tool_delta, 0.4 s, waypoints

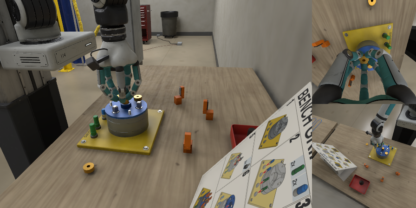R -104 242 530, 0 100 1, -26 -1 97, 20, tips 0 -17 147, 16 -5 146, 10 15 147, -11 16 147, -17 -5 147. Base. Camera 392, -2 46 89, 100 4 0

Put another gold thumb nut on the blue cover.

R482505529500499493485t500517491i483507489m487480486r511478486l522507486 B500500500
